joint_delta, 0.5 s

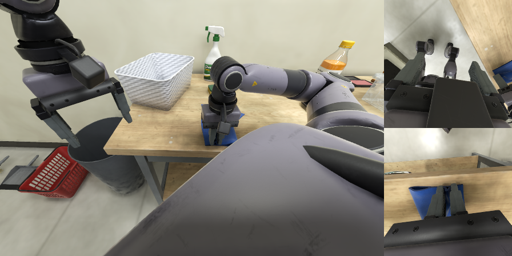R joints 59 79 -47 140 -85 102 -82, 279 -310 30, 1 -1 -100, 62 78 0, 15. L joints 113 -4 -86 72 -69 99 -102, 399 -61 162, 0 0 -100, 0 -100 0, 94. Torso joints 302. Camera 119 -57 352, 53 -50 -68, -68 -73 0

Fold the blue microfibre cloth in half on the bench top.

R569404491457520574552513 L501500501500501501501500 T499
